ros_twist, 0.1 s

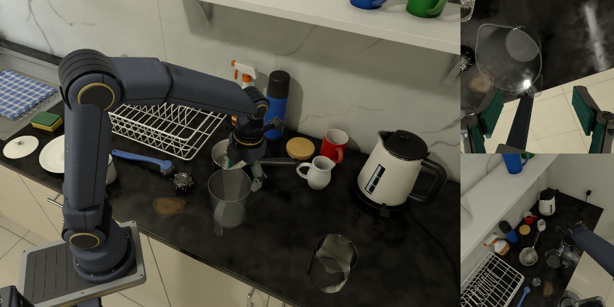R 459 57 1081, -3 7 -100, 40 -91 -7, 78. Camera 257 -434 1700, 23 66 -72, 95 -32 1

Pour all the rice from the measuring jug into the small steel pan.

twist: {linear: {x: -0.002, y: -0.005, z: 0.011}, angular: {x: 0.00, y: 0.00, z: 0.00}}
gripper: {position: 0.096}
